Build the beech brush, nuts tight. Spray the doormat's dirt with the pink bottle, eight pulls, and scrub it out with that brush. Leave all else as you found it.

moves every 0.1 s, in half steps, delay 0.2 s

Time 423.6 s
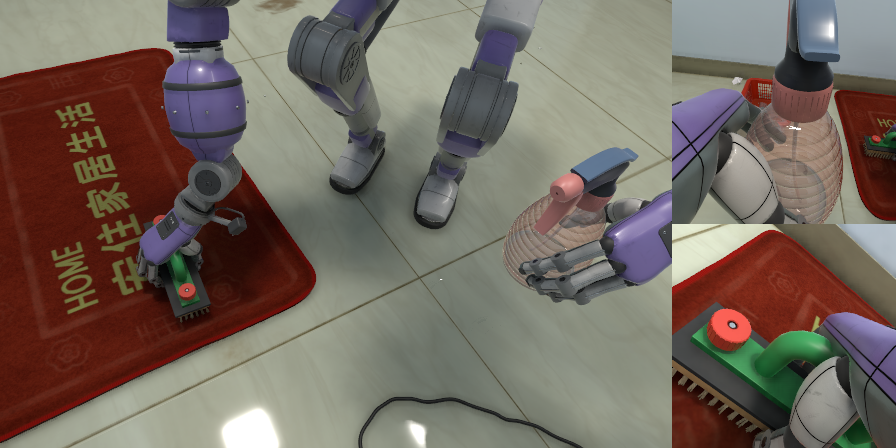C552 R448691362499600503415501447046t517510624i522571625m504571625r488569622e463576407 L571606323455579541564498576080t515499624i521404625m504403625r488410622e649509340

R582506554
R576508548506498498500
R552512526
R522518516
R497518539
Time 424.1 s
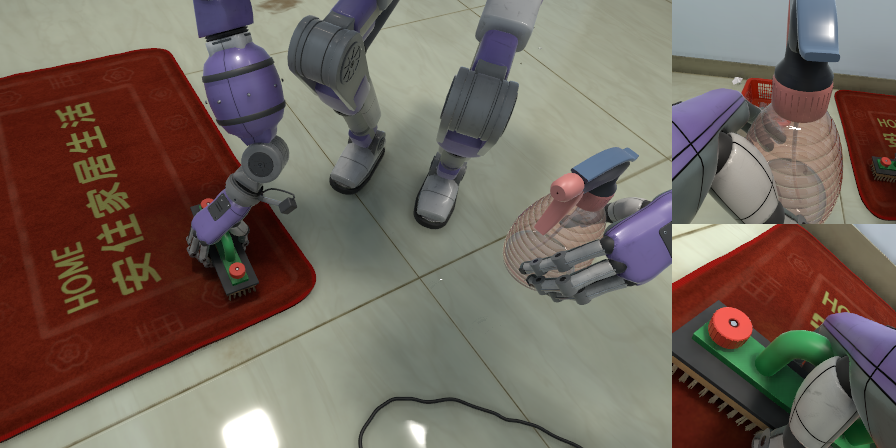C552 R465691372500600504416502446046t518511624i522572625m504571625r488569622e466578415 L571606323455579540564498576080t515499624i521404625m504403625r488410622e649509340

R477518574e486494526
R456518600
R453516590
R485516535
R521516474
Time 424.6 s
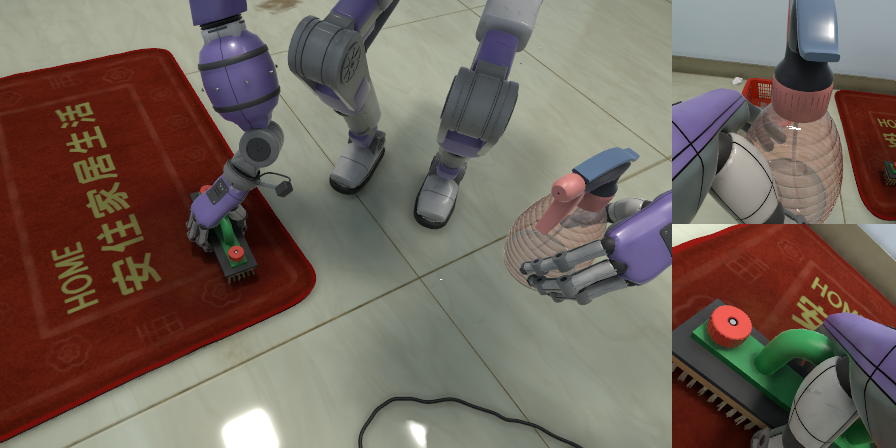C552 R460691384500600505416503445046t519511624i522572625m504571625r488569622e461576422 L571606323455579540564498577080t515499624i521404625m504403625r488410622e649509340

R545516434
R551516423
R521514480
R485514543e496500508
R462516579
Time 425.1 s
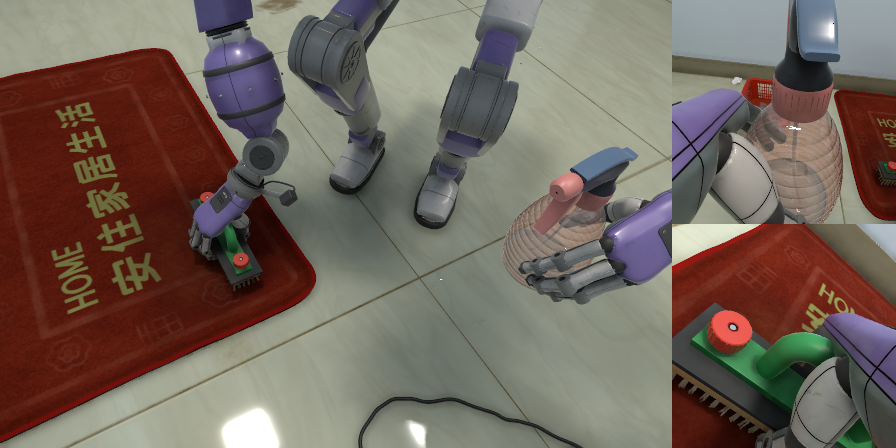C552 R464691375500600504416503445046t515510624i522571625m504571625r487571622e465577418 L571606323455579541564498576080t515499624i521404625m504403625r488410622e649509340

R454516586
R487516530
R522516473
R545516435
R556516419 Lt502456493
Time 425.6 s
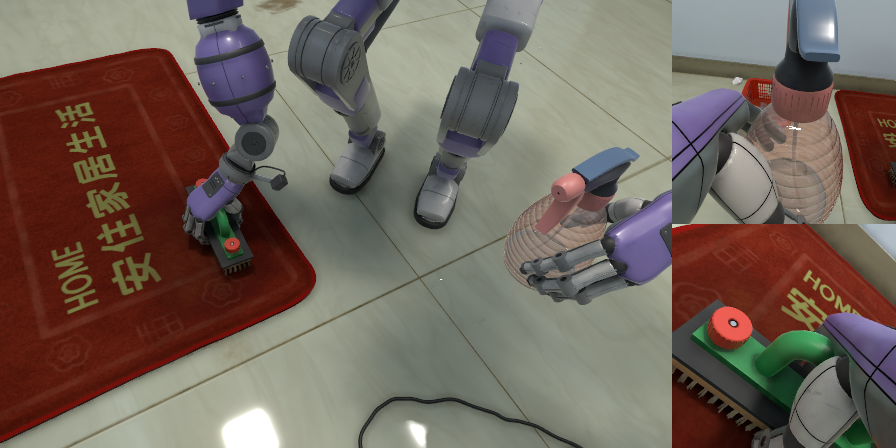C552 R459691384500600505416503445046t517510624i522571625m504571625r487570622e461576422 L571606323455579540564498576080t515499624i521404625m504403625r488410622e649509340

R544516444
hold
hold
R514516493
R511516500
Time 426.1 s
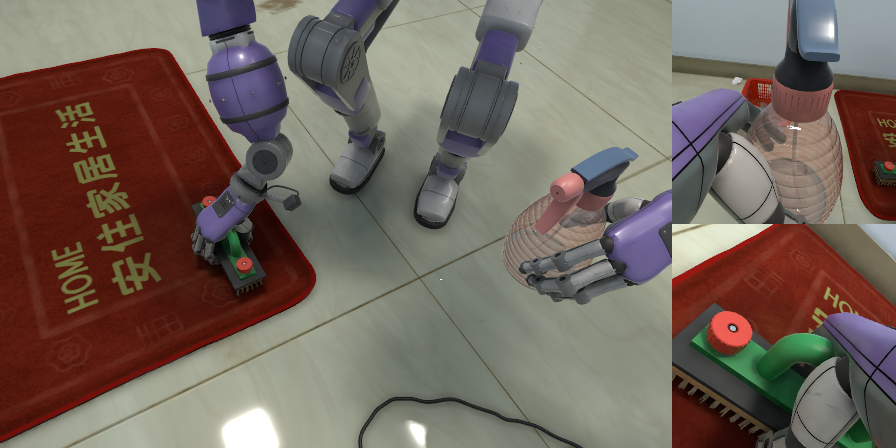C552 R465691373500600504416503445046t514510624i522571625m504571625r487571622e466578417 L571606323455579540564498576080t515499624i521404625m504403625r488410622e649509340

R493516528
R472516560e491496518
R454518592e481492530
R453518590
R486516532
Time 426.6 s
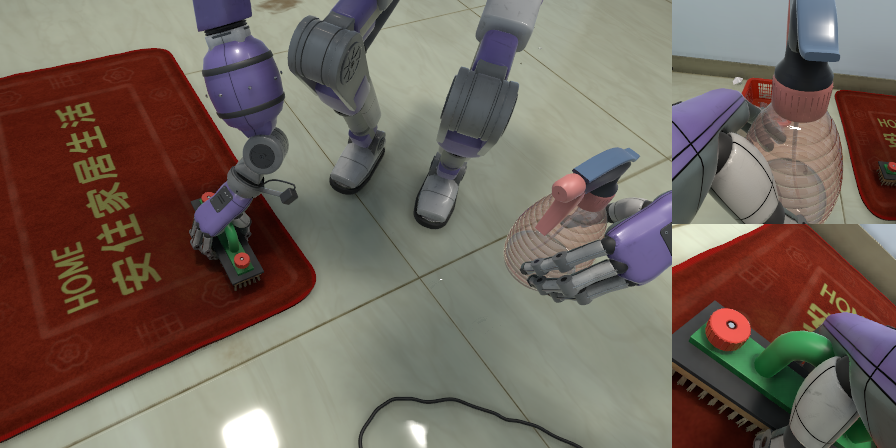C552 R463691378501600504417503445046t518510624i522571625m504571625r488570622e465577418 L572606323455579540564498577080t515499624i521404625m504403625r488410622e649509340

R522516471
R545516434
R550516425
R521516480
R483516542
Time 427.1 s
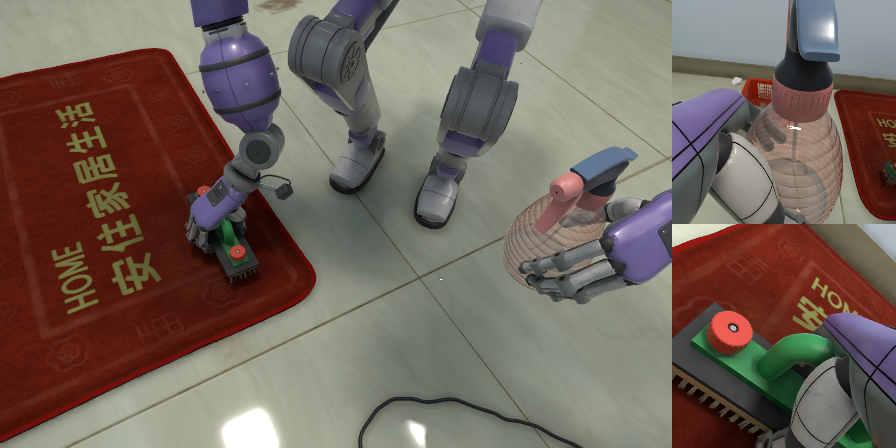C552 R463692377500600504416503445046t515510624i522571625m504571625r487571622e463577420 L571606323455579541565498576080t515499624i521404625m504403625r488410622e649509340

R460516580
R453518589e486492528
R486518532e507504495
R521516476
R544516438 Lt503456493
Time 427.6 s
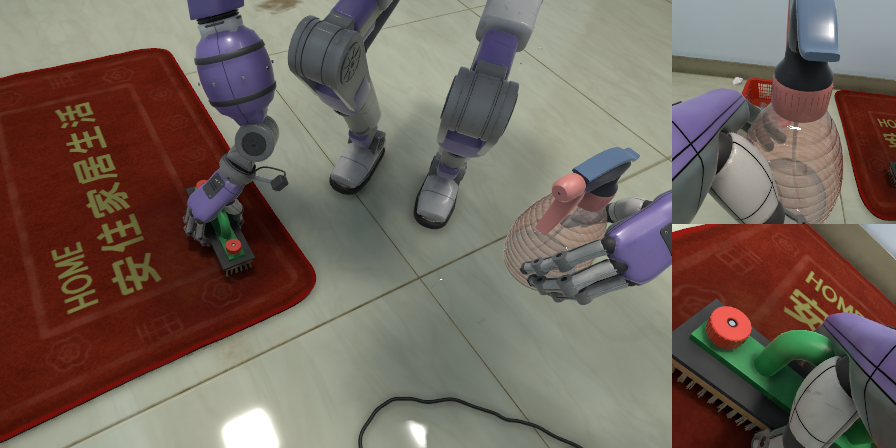C552 R459692385501600505417503445046t518510624i522571625m504571625r488569622e462576422 L571606323455579540564498577080t515499624i521404625m504403625r488410622e649509340

R553516427
R522516479
R485516541
R461516577
R456516585
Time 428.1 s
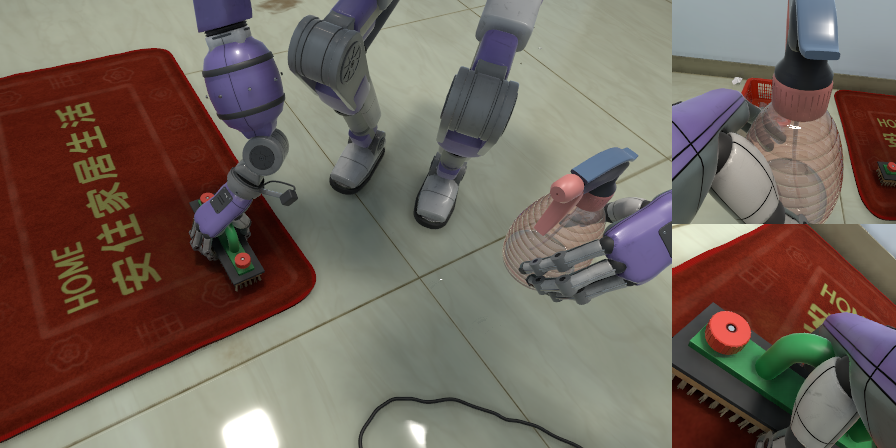C552 R463692377501600504417503445046t516510624i522571625m504571625r488570622e464577419 L571606323455579540564498577080t516499624i521404625m504403625r488410622e649509340

R488516532e506504498
R523516475
R545516435
R553516427
R521514480
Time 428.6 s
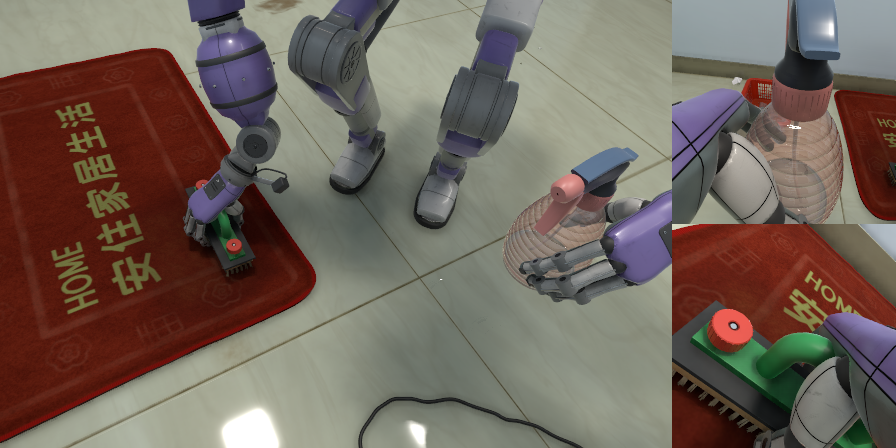C552 R461692382500600505416503446046t515510624i522571625m504571625r487570622e462576422 L571606323455579541564498576080t516499624i521404625m504403625r488410622e649509339

R483514542
R458514580
R441514593e478490533
R431514545e480492505
R420512496e484496478
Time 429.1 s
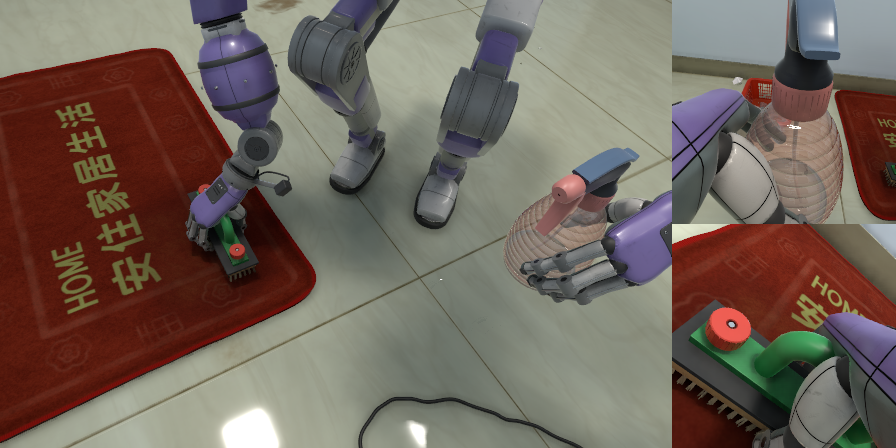C552 R460692383501600505417503445046t518510624i522571625m504571625r488570622e463576421 L571606323455579540564498577080t516499624i521404625m504403625r488410622e649509340

R405508470
R404508455
R411506453
R413504452
R416504453
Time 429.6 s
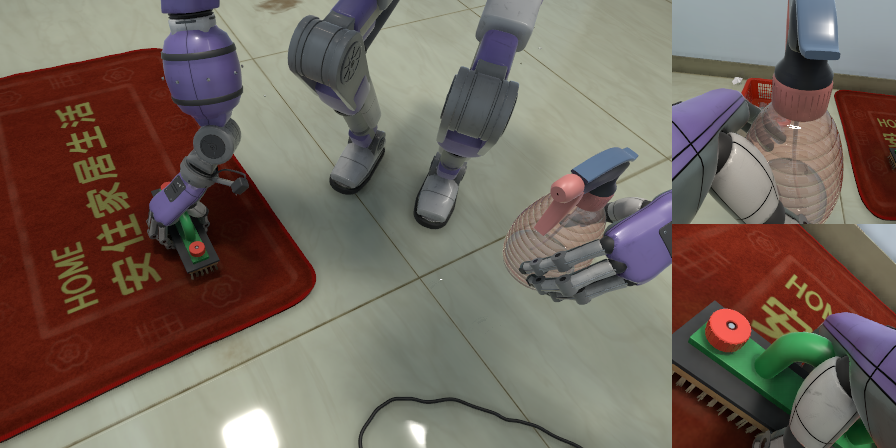C552 R439692378501600505417504445046t517509624i522570625m504570625r488569622e456574417 L571606323455579540564498576080t516499624i521404625m504403625r488410622e649509340

R422504457
R448502474
hold
hold
hold
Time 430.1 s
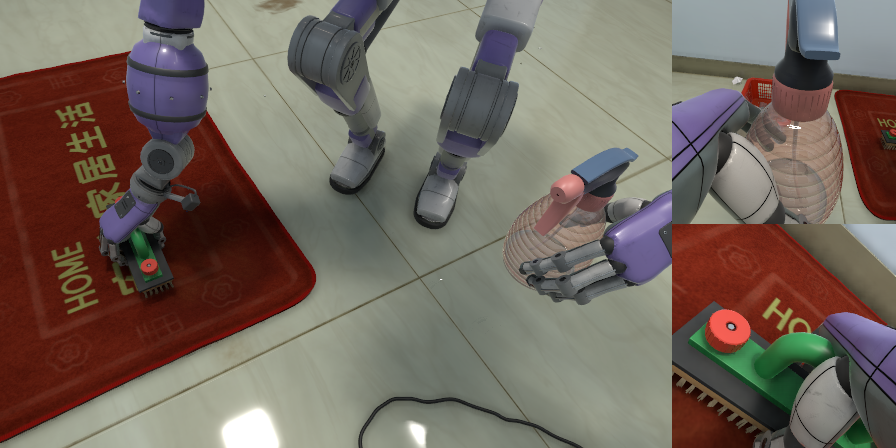C552 R425691370501600505417504445046t517509624i522570625m504570625r488569622e457574407 L571606323455579541564498576080t516499624i521404625m504403625r488410622e649509340

R538504525
R578504549e491500554
R605506565504500499500e498500562 Lt501456493
R608506568e510504554
R609506570503500497500e520506550
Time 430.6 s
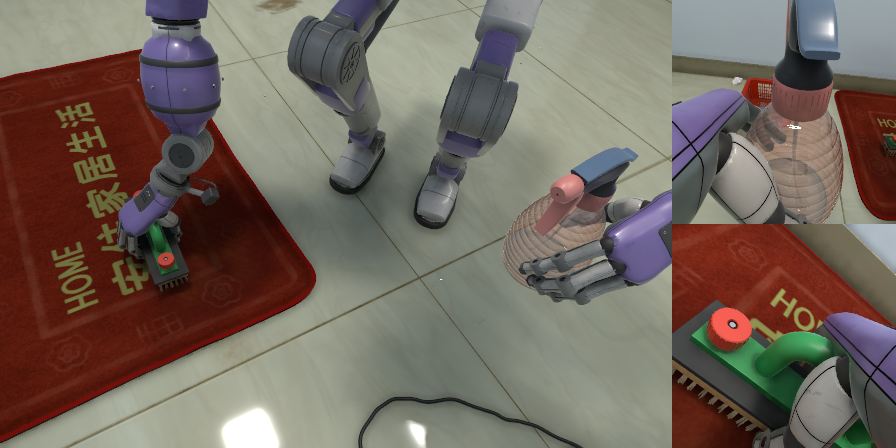C552 R435691376500600505416503445046t517510624i522571625m504571625r487570622e456574413 L571606323455579540564498576080t516499624i521404625m504403625r488410622e649509340

R605506569e526508544
R560510562
R519512542
R523514488t500544488i498475492m501489496r501493498
R553512433t501545488i498476493
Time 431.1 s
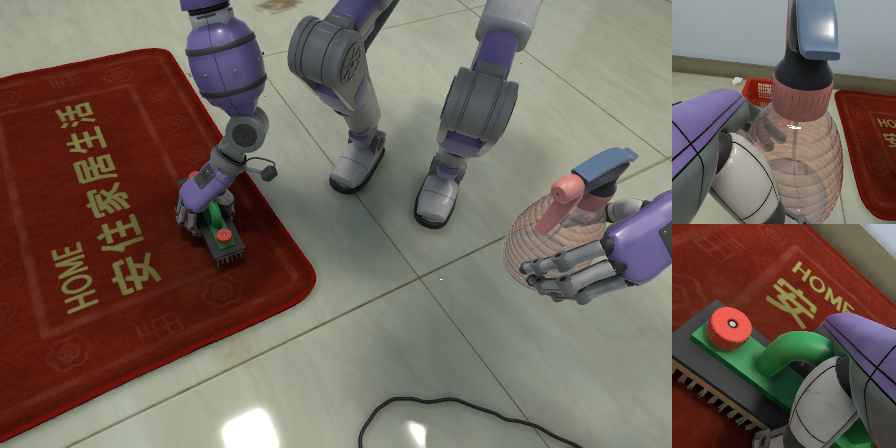C552 R455691390501600505416504445046t518511624i522572625m504571625r488570622e459574425 L571606323455579540564498576080t516499624i521404625m504403625r488410622e649509340

R581512387
R576512391
R529512467e526512465
R470512561e484494520
R435514618e467484552
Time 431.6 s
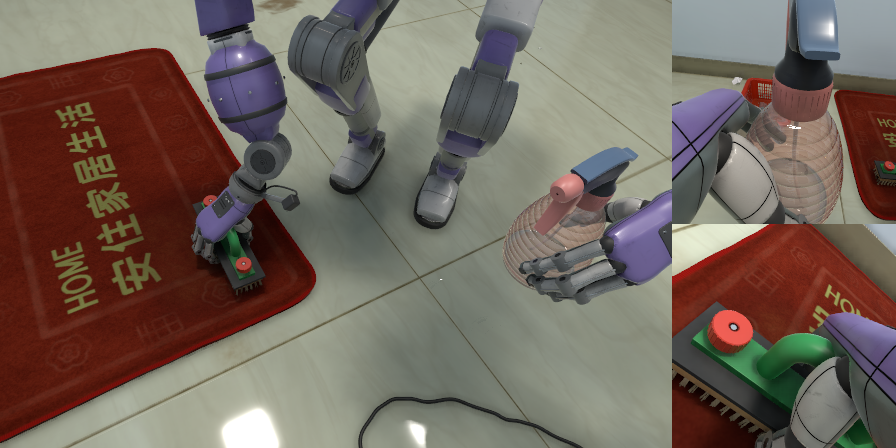C552 R466691373502600505416505445046t516511624i521572625m504571625r488570622e466578416 L571606323455579541564498576080t516499624i521404625m504403625r488410622e649509340

R432514621e469484551
R479514543e500500513
R531512455e531518468
R568512396e555528434
R573514388e564528423
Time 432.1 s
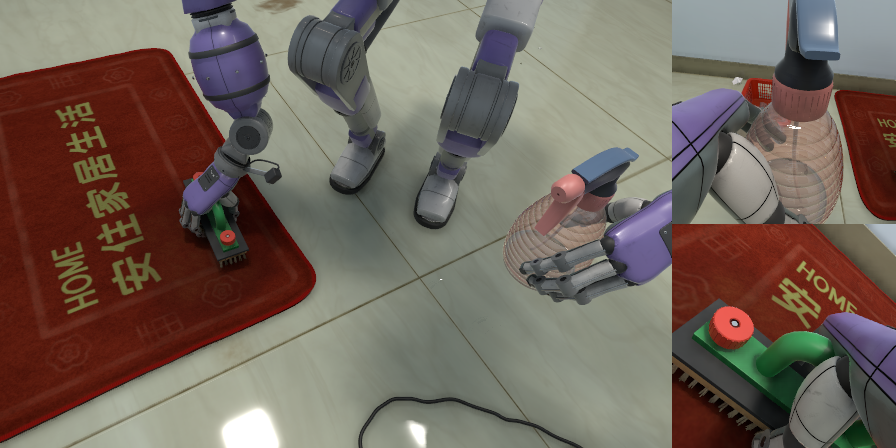C552 R457692388501600507416504446046t517510624i520571625m505571624r488569622e459574424 L571606323455579540564498576080t516499624i521404625m504403625r488410622e649509340

R527512467
R475512555
R438514615m500490497r500494498
R432512621
R477512544
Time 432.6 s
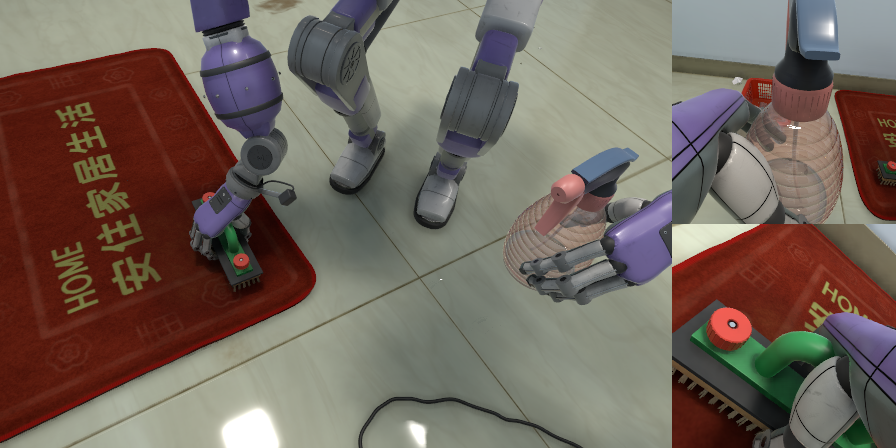C552 R462692379502600505417505445046t518510624i521572625m505571624r488570622e464577418 L571606323455579540564498577080t516499624i521404625m504403625r488410622e649509340

R532512453e528518459
R567512394
R573512388
R527512469
R474512558 Lt500456493m501515499
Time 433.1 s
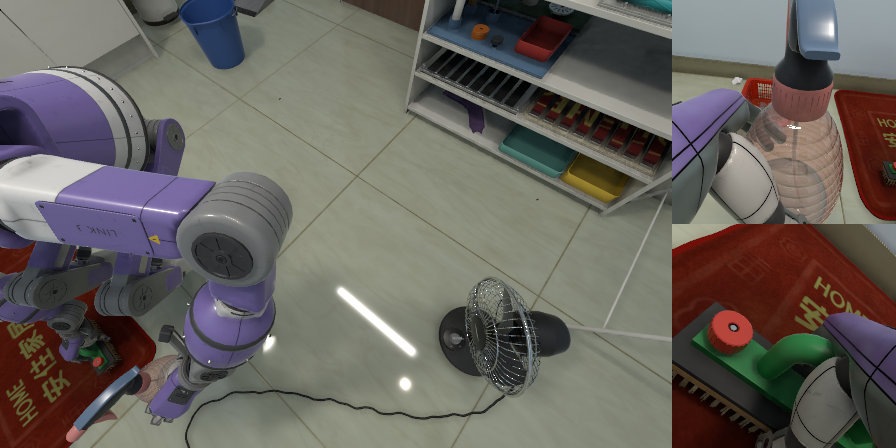C564 R283751251500600506439505421046t515511624i520572625m504571625r487571621e269637291 L400665238444579523536498593080t516499624i521404625m504403625r488410622e468568279

R402514590
R394514594e454482538
R466514534
R542512470
R596512426
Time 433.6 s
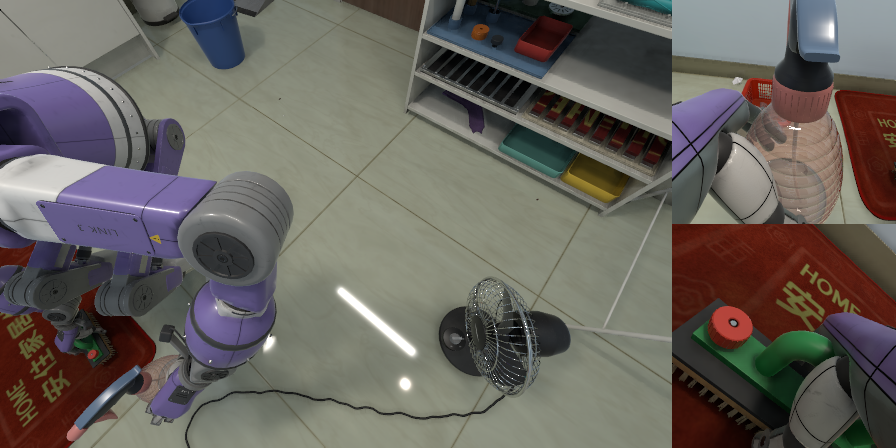C564 R270751263500600506439505421046t518511624i521572625m504571624r488570621e262634297 L400665238444579523536498593080t515499624i521404625m505403625r488410622e468568279

R608514418
R538514478
R458514544e484498512
R404516588r500495499e456486534
R394516594e456484538
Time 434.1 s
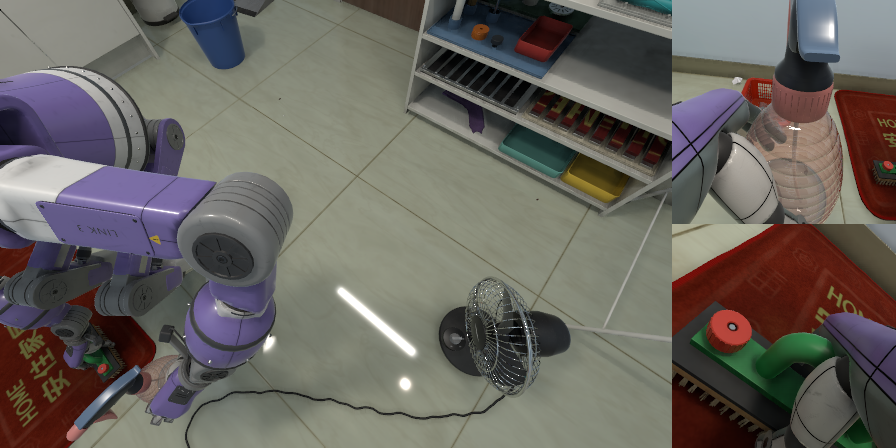C564 R282751253501600505439505421046t517511624i521572625m504571624r488570621e268637293 L400665238444579523536498593080t515499624i521404625m505403625r488410622e468568279

R462516538
R544516470
R596516428 Lt502456493m500515499
R610514418
R540514478
